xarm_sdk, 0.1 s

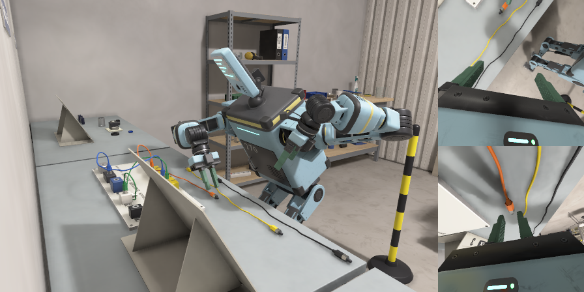R 477 187 905, -3 55 -83, -100 -4 1, 27. L 313 393 1035, 20 -43 -88, -90 -43 1, 110. Base. Camera 1016 1109 1354, -51 -82 -27, -85 52 1
right.set_servo_cartesian([476.7, 186.5, 905.3, 179.0, 33.4, -88.4])
right.set_gripper_position(206)
left.set_servo_cartesian([313.0, 392.9, 1034.8, 179.5, -27.9, -64.2])
left.set_gripper_position(850)
base.move(0.0, 0.0, 0.0)

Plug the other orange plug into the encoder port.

right.set_servo_cartesian([475.4, 187.4, 896.3, 179.0, 33.4, -88.6])
left.set_servo_cartesian([313.1, 392.9, 1034.8, 179.5, -27.9, -64.2])
